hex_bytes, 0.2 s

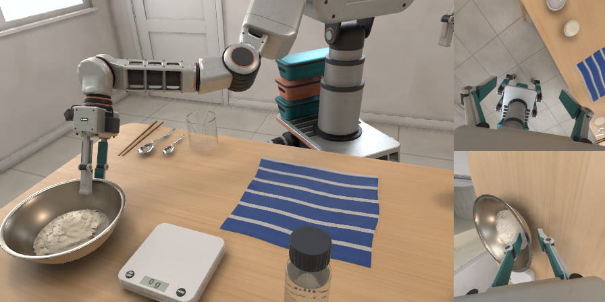R -346 473 664, -11 84 -53, 18 55 82, 40. L 565 250 861, 0 100 0, -93 0 -37, 144. Camera 534, -3 52 86, 100 7 0

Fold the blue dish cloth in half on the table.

7FD7F9730800800800B84800800800800800800000
